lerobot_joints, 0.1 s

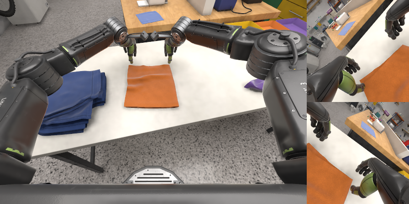R joints 94 14 -107 57 76 -50 45, 688 -82 71, 0 0 -100, 99 12 0, 44, tips 15 17 124, 21 76 125, 4 77 125, -13 77 121, -28 79 109. L joints 81 20 -80 60 57 -61 39, 687 108 72, 0 0 -100, -99 11 0, 43, tips 15 -18 124, 21 -76 125, 4 -76 125, -12 -77 122, -28 -79 109. Torso joints 348. Base. Head 0 55. Camera 95 -3 506, 57 0 -82, 0 -100 0
{"right_j1.pos": 93.7, "right_j2.pos": 14.4, "right_j3.pos": -106.6, "right_j4.pos": 56.5, "right_j5.pos": 75.7, "right_j6.pos": -49.8, "right_j7.pos": 45.1, "right_grip.pos": 46, "right_thumb_x.pos": 15.0, "right_thumb_y.pos": 17.2, "right_thumb_z.pos": 124.2, "right_index_x.pos": 20.9, "right_index_y.pos": 76.3, "right_index_z.pos": 125.4, "right_middle_x.pos": 4.3, "right_middle_y.pos": 76.6, "right_middle_z.pos": 125.1, "right_ring_x.pos": -12.6, "right_ring_y.pos": 77.0, "right_ring_z.pos": 121.5, "right_little_x.pos": -27.6, "right_little_y.pos": 79.0, "right_little_z.pos": 108.8, "left_j1.pos": 81.1, "left_j2.pos": 19.5, "left_j3.pos": -79.9, "left_j4.pos": 59.9, "left_j5.pos": 56.8, "left_j6.pos": -61.3, "left_j7.pos": 38.6, "left_grip.pos": 45, "left_thumb_x.pos": 14.7, "left_thumb_y.pos": -17.8, "left_thumb_z.pos": 124.5, "left_index_x.pos": 21.1, "left_index_y.pos": -75.9, "left_index_z.pos": 125.3, "left_middle_x.pos": 3.9, "left_middle_y.pos": -75.7, "left_middle_z.pos": 125.3, "left_ring_x.pos": -12.4, "left_ring_y.pos": -77.1, "left_ring_z.pos": 121.8, "left_little_x.pos": -27.6, "left_little_y.pos": -78.8, "left_little_z.pos": 109.2, "t1.pos": 348.3, "forward.pos": 0.0, "left.pos": 0.0, "turn_left.pos": 0.0, "pan.pos": -0.1, "tilt.pos": 55.1}

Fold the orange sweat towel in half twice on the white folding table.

{"right_j1.pos": 93.5, "right_j2.pos": 14.0, "right_j3.pos": -106.6, "right_j4.pos": 55.9, "right_j5.pos": 75.9, "right_j6.pos": -49.8, "right_j7.pos": 44.8, "right_grip.pos": 46, "right_thumb_x.pos": 15.3, "right_thumb_y.pos": 17.9, "right_thumb_z.pos": 124.2, "right_index_x.pos": 20.9, "right_index_y.pos": 76.4, "right_index_z.pos": 125.4, "right_middle_x.pos": 4.3, "right_middle_y.pos": 76.1, "right_middle_z.pos": 125.1, "right_ring_x.pos": -12.6, "right_ring_y.pos": 76.4, "right_ring_z.pos": 121.5, "right_little_x.pos": -27.4, "right_little_y.pos": 78.4, "right_little_z.pos": 108.8, "left_j1.pos": 81.0, "left_j2.pos": 19.5, "left_j3.pos": -79.8, "left_j4.pos": 59.4, "left_j5.pos": 57.0, "left_j6.pos": -61.1, "left_j7.pos": 38.3, "left_grip.pos": 45, "left_thumb_x.pos": 14.8, "left_thumb_y.pos": -17.6, "left_thumb_z.pos": 124.5, "left_index_x.pos": 21.0, "left_index_y.pos": -76.1, "left_index_z.pos": 125.3, "left_middle_x.pos": 3.9, "left_middle_y.pos": -75.1, "left_middle_z.pos": 125.3, "left_ring_x.pos": -12.4, "left_ring_y.pos": -77.2, "left_ring_z.pos": 121.8, "left_little_x.pos": -27.6, "left_little_y.pos": -79.0, "left_little_z.pos": 109.2, "t1.pos": 348.3, "forward.pos": 0.0, "left.pos": 0.0, "turn_left.pos": 0.0, "pan.pos": -0.1, "tilt.pos": 55.1}
